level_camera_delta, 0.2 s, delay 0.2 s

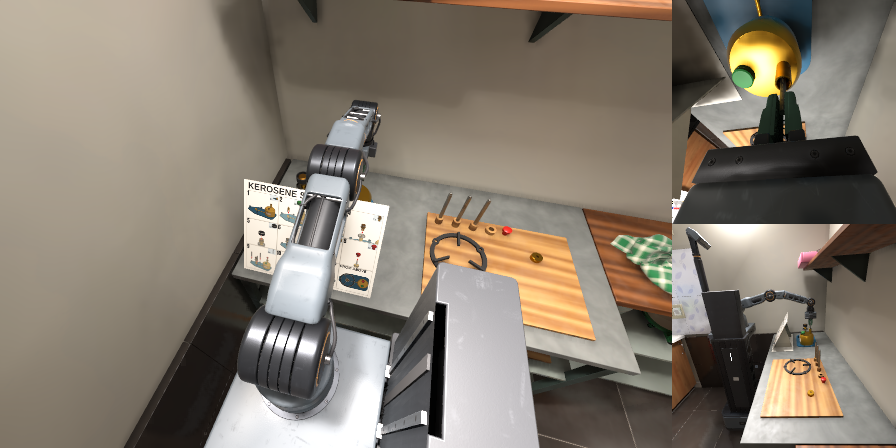R 77 629 732, 0 100 0, 24 0 97, 7. Base. Head -75 52. Camera 836, 0 79 61, 100 0 0

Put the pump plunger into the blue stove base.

R500510500500500500498 B500500500 E500500
